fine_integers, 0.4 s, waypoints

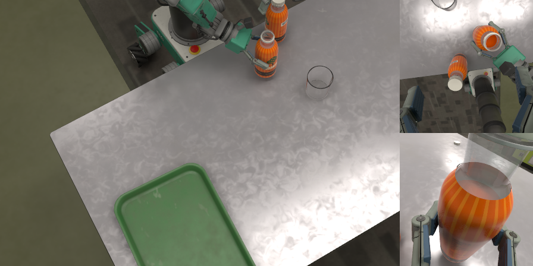R 504 -6 860, 75 52 -42, 57 -82 0, 64. L 471 53 1061, 0 0 -100, 0 -100 0, 116. Camera 1226 -614 2465, -36 17 -92, 55 83 -6
50442,-630,86046,-23000,-7198,-14663,6392,47122,5338,106126,-31407,7,26,11600

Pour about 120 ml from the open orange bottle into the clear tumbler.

55000,-1339,87565,-23229,-7763,-15091,5515,47102,5326,106129,-31408,9,8,11600
